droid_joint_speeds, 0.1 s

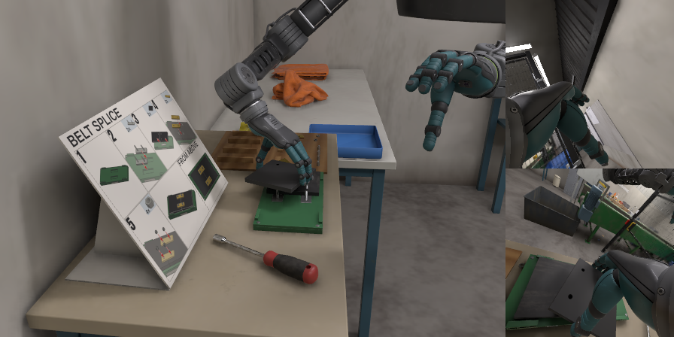R joints 42 25 -58 75 85 -78 -80, 478 -73 61, -3 0 -100, -41 91 1, 96, tips 15 -16 121, 21 112 121, 4 111 123, -13 111 120. L joints -9 45 -15 129 -44 -53 78, 539 324 299, 79 22 -57, -55 -15 -82, 96, tips 15 12 123, 21 -106 124, 4 -106 125, -13 -107 122. Torso joints 552. Base. Camera 1045 698 479, -49 -78 -39, -84 54 -2

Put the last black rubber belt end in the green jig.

[0.45, -0.83, -0.23, -1.21, 0.01, -0.52, -1.08, 0.00, 0.000, 0.000, 0.000, 0.000, 0.000, 0.000, 0.000, 0.000, 0.000, 0.000, 0.000, 0.000, 0.00, 0.00, 0.00, 0.00, -0.01, 0.00, 0.00, 0.00, 0.000, 0.000, 0.000, 0.000, 0.000, 0.000, 0.000, 0.000, 0.000, 0.000, 0.000, 0.000, 0.000, 0.000, 0.000, 0.00]
